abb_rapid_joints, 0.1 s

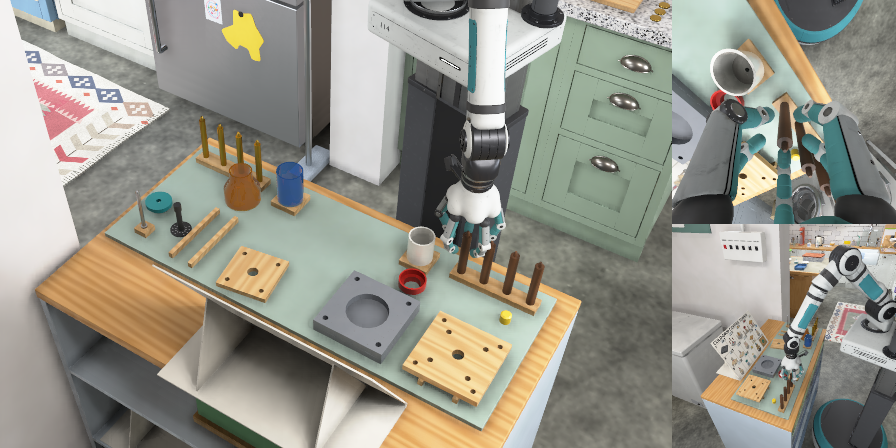R joints -51 39 114 0 27 -52, 357 370 120, 0 0 -100, -24 97 0, 48, tips 0 -32 146, 31 -10 147, 19 26 147, -19 26 147, -31 -10 147. Torso joints 878. Base. Camera 1360 1018 1333, -50 -50 -71, -72 69 2
MoveAbsJ [-51.2,39.1,113.8,-0.3,27.1,-52.3], vmax, fine, tool0;
g_MoveTo 48.4;
Set_thumb [0.0,-32.0,146.4];
Set_index [30.5,-10.1,146.7];
Set_middle [18.7,26.2,146.6];
Set_ring [-18.8,26.4,146.6];
Set_little [-30.8,-10.0,146.6];
Set_torso [878.3];
Set_base [0.0,0.0,0.0];

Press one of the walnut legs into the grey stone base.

MoveAbsJ [-51.2,41.2,113.3,-0.3,25.3,-52.2], vmax, fine, tool0;
g_MoveTo 48.6;
Set_thumb [0.0,-32.3,146.4];
Set_index [30.9,-10.3,146.9];
Set_middle [18.8,26.6,146.9];
Set_ring [-18.8,26.8,146.9];
Set_little [-30.9,-10.4,146.9];
Set_base [0.1,-0.1,0.0];
